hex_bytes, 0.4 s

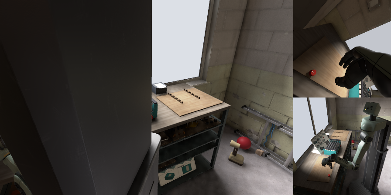R -572 443 607, 36 91 18, -44 0 90, 44, tips 19 24 149, 31 87 150, 9 87 150, -14 49 80. Base. Camera 633, 0 44 90, 100 1 0

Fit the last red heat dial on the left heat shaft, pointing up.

7F38038068008008009EB80080080080080080080080080080080080080080083D
